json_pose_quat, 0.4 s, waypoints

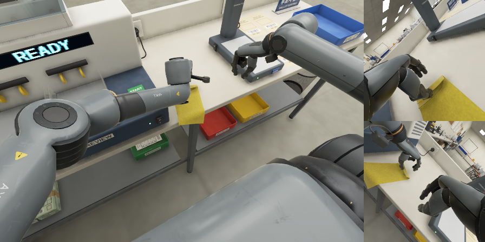R 468 -467 917, -1 0 -100, 97 26 -1, 4, tips 17 32 124, 25 61 125, 6 44 75, -13 40 67. L 598 -314 840, 17 -12 -98, -82 54 -20, 45, tips 17 -16 123, 26 -78 125, 6 -78 124, -13 -40 66. Head -28 56. Camera 113 -34 1365, 49 -26 -83, -47 -88 0
{"right": {"position": [0.468, -0.467, 0.917], "rotation": [0.003, -0.608, -0.794, 0.002], "gripper": 0.004, "thumb": [0.017, 0.032, 0.124], "index": [0.025, 0.061, 0.125], "middle": [0.006, 0.044, 0.075], "ring": [-0.013, 0.040, 0.067]}, "left": {"position": [0.598, -0.314, 0.840], "rotation": [0.045, -0.472, 0.875, -0.093], "gripper": 0.045, "thumb": [0.017, -0.016, 0.123], "index": [0.026, -0.078, 0.125], "middle": [0.006, -0.078, 0.124], "ring": [-0.013, -0.040, 0.066]}, "head": [-0.489, 0.976]}

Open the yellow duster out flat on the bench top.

{"right": {"position": [0.468, -0.468, 0.917], "thumb": [0.017, 0.031, 0.124]}, "left": {"position": [0.598, -0.315, 0.835], "rotation": [0.045, -0.471, 0.876, -0.094], "thumb": [0.017, -0.016, 0.124]}, "head": [-0.487, 0.975]}
